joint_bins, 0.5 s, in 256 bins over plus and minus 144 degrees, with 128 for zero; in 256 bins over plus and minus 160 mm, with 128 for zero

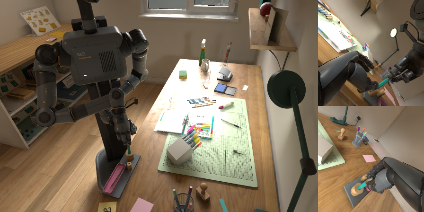R joints 32 21 -77 117 -7 -102 90, 414 54 136, 8 -1 -100, 99 -12 8, 4, tips 17 37 123, 25 60 125, 6 55 124, -14 43 57. L joints -31 11 -61 105 69 85 10, 310 63 94, 100 -10 0, -10 -100 -1, 40, tips 17 -18 124, 26 -75 124, 6 -75 124, -13 -40 66. Torso joints 690. Base. Camera 1155 15 863, -78 22 -59, 30 95 -5

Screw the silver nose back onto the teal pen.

128 128 128 128 128 128 128 30 125 111 133 129 145 134 128 132 129 128 128 128 128 128 128 128 128 128 128 106 128 128 128 128 128 128 128 128 128 128 128 128 128 128 128 128
